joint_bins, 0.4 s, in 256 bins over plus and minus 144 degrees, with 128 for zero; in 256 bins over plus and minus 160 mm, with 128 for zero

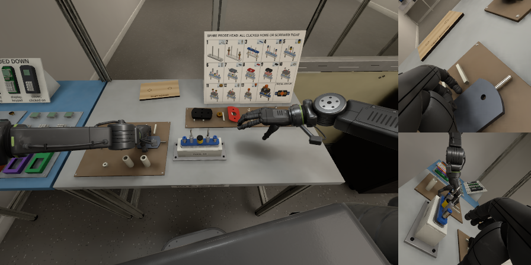R joints 110 95 -128 120 143 -38 -79, 388 -261 115, 16 39 -91, 36 83 42, 81, tips 13 -10 103, 18 89 104, 3 90 105, -11 90 102, -24 88 86. L joints 90 37 -120 112 36 -54 89, 505 99 5, 0 0 -100, -98 20 0, 41, tips 12 -3 98, 12 -77 98, 5 -36 63, -8 -34 56, -18 -33 50. Torso joints 740. Base. Head -13 53. Camera 122 -18 535, 58 -13 -80, -23 -97 0

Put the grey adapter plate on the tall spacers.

128 128 128 128 128 128 128 255 128 128 128 128 128 128 128 128 128 128 128 128 128 128 128 128 128 128 128 128 128 128 105 129 124 123 128 133 123 128 128 128 128 128 128 128 128 128 128 128 128 128 128 128
